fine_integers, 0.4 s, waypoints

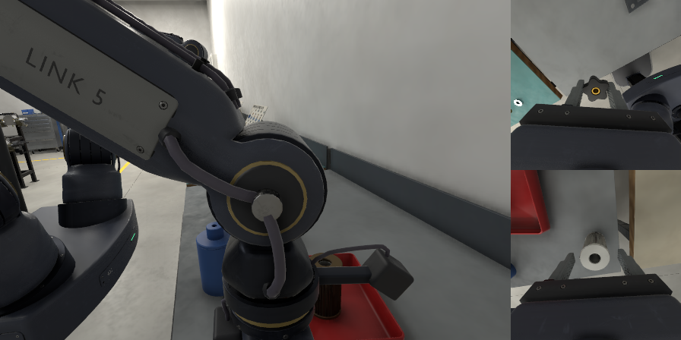R 455 -409 926, -1 0 -100, 0 -100 0, 82. L 357 280 1091, 0 0 -100, -50 -87 0, 44. Base. Camera 435 -580 1205, 9 96 -28, 99 -11 -6
45545,-40893,92633,-31397,1,82,8172,35744,27963,109081,-30343,8122,59,4388,0,0,0

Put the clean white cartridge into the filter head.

45566,-40694,92633,-31407,25,13,7472,35732,28020,109068,-30302,8253,72,3419,27,11,0
